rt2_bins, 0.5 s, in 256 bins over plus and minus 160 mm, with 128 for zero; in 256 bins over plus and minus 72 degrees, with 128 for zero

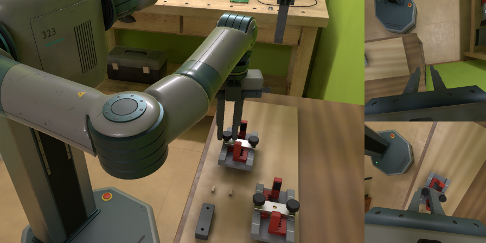R 513 98 85, 0 0 -100, 86 51 0, 24. L 491 501 188, 0 0 -100, -29 96 0, 33. Base. Camera 767 -527 608, -42 69 -59, 85 52 -1

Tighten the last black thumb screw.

0 128 128 128 128 128 128 193 128 128 128 128 128 128 190 128 128 128
